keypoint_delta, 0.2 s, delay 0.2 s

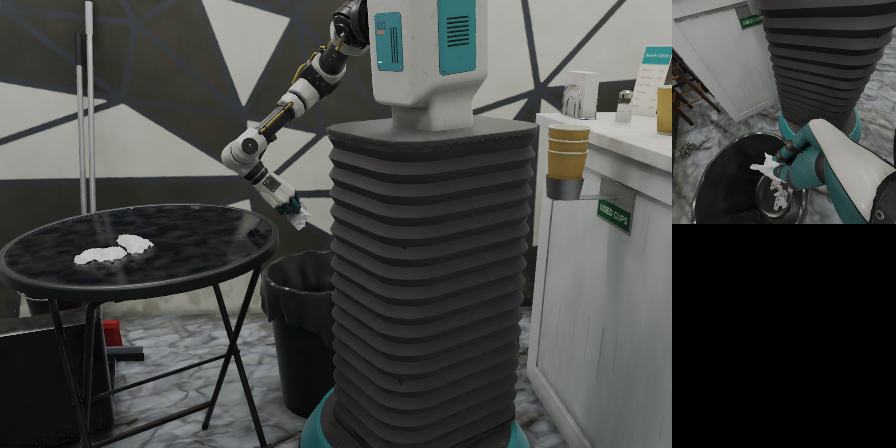R -118 440 1619, 33 75 57, 70 21 -68, 0, tips 15 37 125, 24 47 124, 7 48 126, -10 42 56, -22 42 51. Base. Camera 1119, 0 29 96, 100 1 0

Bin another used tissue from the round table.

R546560564489512491487513490t504533484i494485493m497484490r499500501l500500500 B500500500
